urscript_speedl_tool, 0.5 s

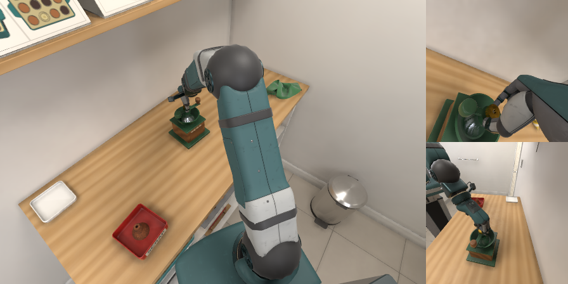R -118 624 696, 0 100 1, -35 -1 94, 17, tips 17 25 124, 15 68 125, 6 45 71. Camera 803, 0 78 62, 100 0 0

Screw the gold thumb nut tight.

speedl(in_tool([0.000, 0.000, 0.000, 0.00, 0.00, 0.00]), a=5)
rq_move(247)
set_thumb([-0.033, 0.023, 0.000])
set_index([0.030, -0.022, -0.001])
set_middle([0.000, 0.000, 0.000])
